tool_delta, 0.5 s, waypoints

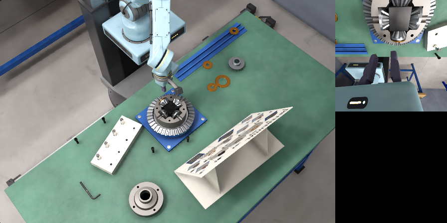R -61 1285 835, 3 100 0, -60 2 -80, 31. Base. Camera 1453, -3 87 49, 100 4 0

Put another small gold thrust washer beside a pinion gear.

R508452504509509446507
